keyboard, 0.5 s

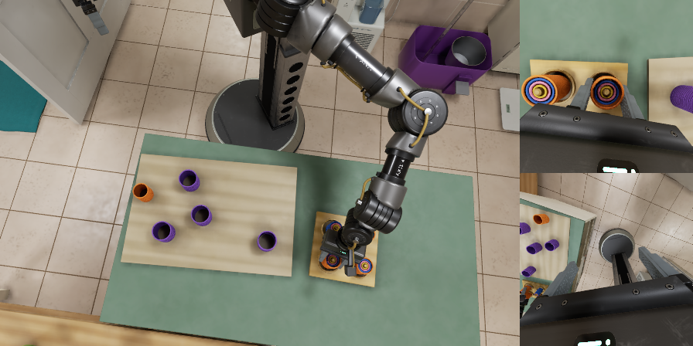R -364 673 591, 0 100 0, -41 0 91, 110. L 239 1036 39, -14 92 -36, -94 -1 35, 47. Camera 1101, 3 96 28, 100 -3 0

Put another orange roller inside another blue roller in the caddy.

L> f9 s1 x9
